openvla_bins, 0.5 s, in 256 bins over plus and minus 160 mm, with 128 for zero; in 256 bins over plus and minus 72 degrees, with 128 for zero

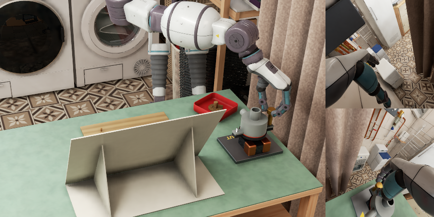R 338 -2 1692, -2 84 54, 84 31 -44, 16, tips 20 40 153, 34 77 155, 8 75 154. L 923 -223 1964, -3 84 53, -11 -53 84, 119, tips 21 13 152, 30 -130 154, 6 -130 154. Camera 1035, 2 -85 -53

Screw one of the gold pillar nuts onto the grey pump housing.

128 128 129 126 192 169 3 128 123 130 129 131 129 129 131 129 128 128 128 128 128 128 255 128 128 128 128 128 128 128 128 128
